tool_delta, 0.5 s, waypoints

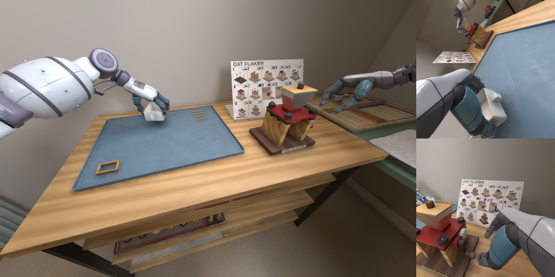R 505 248 529, -52 84 -12, -30 -5 95, 26, tips 21 26 153, 22 90 155, 9 54 93. L -266 318 615, -1 94 35, -100 0 -2, 83, tips 21 -7 153, 30 -110 155, 6 -111 155. Camera 399, 0 62 78, 100 0 0

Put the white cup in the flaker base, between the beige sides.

R500500500t500499500i500500500m500500500 L596345429496499487485t500485500i500510500m500505500
